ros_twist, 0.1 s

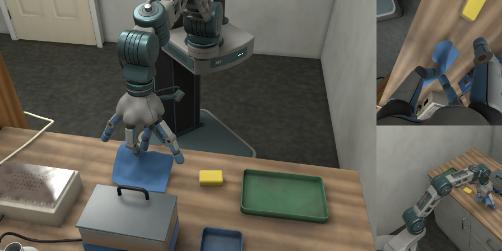R 509 -519 895, 8 -12 -99, 54 -83 15, 1, tips 0 -10 158, 105 0 152, 0 10 158, -105 0 152. Camera 1119 -778 1508, -64 42 -64, 56 83 -1

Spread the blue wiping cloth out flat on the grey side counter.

twist: {linear: {x: 0.024, y: -0.040, z: 0.110}, angular: {x: -0.10, y: -0.09, z: 0.00}}
gripper: {position: 0.000}
thumb: {thumb_x: 0.000, thumb_y: 0.000, thumb_z: 0.000}
index: {index_x: 0.000, index_y: 0.000, index_z: 0.000}
middle: {middle_x: 0.000, middle_y: 0.000, middle_z: 0.000}
ring: {ring_x: 0.000, ring_y: 0.000, ring_z: 0.000}
